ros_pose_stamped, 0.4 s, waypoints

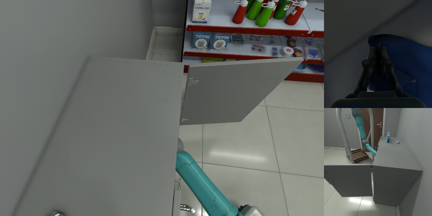R 1038 121 680, 66 57 -48, 40 -82 -42, 8. Camera 779 86 1369, 39 -26 -88, -61 -79 -4
pose: {position: {x: 1.0382, y: 0.1208, z: 0.6805}, orientation: {x: -0.856, y: -0.093, z: -0.417, w: 0.289}}
gripper: {position: 0.0077}

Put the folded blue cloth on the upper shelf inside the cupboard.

pose: {position: {x: 0.9955, y: 0.1643, z: 0.6650}, orientation: {x: -0.841, y: -0.158, z: -0.346, w: 0.385}}
gripper: {position: 0.0043}
